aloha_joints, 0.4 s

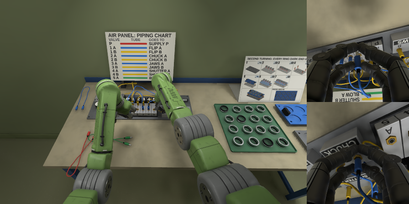R joints -15 48 26 16 18 -94 -21, 722 -65 69, 23 -11 -97, 42 91 0, 0, tips 19 -5 147, 18 6 147, -18 10 146, -18 -9 146. L joints -4 8 39 80 55 -132 -54, 611 131 146, 36 -13 -92, 34 94 0, 0, tips 18 6 146, 18 -6 146, -18 -12 146, -18 13 146. Torso joints 773. Base. Head 0 46. Camera 118 0 741, 70 0 -72, 0 -100 0
[-0.075, 0.140, 0.684, 1.395, 0.957, -2.310, -0.949, 0.00, 0.018, 0.006, 0.146, 0.018, -0.006, 0.146, -0.018, -0.012, 0.146, -0.018, 0.013, 0.146, -0.269, 0.831, 0.454, 0.279, 0.318, -1.632, -0.359, 0.00, 0.019, -0.005, 0.147, 0.018, 0.006, 0.147, -0.018, 0.010, 0.146, -0.018, -0.009, 0.146, 0.773, 0.000, 0.000, 0.000, 0.000, 0.798]

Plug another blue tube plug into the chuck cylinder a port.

[-0.075, 0.135, 0.688, 1.399, 0.959, -2.314, -0.947, 0.00, 0.018, 0.003, 0.144, 0.018, -0.002, 0.144, -0.018, -0.004, 0.144, -0.018, 0.005, 0.144, -0.270, 0.827, 0.452, 0.276, 0.323, -1.633, -0.359, 0.00, 0.019, 0.009, 0.140, 0.018, -0.015, 0.136, -0.018, -0.008, 0.138, -0.018, 0.010, 0.137, 0.773, 0.000, 0.000, 0.000, 0.000, 0.799]
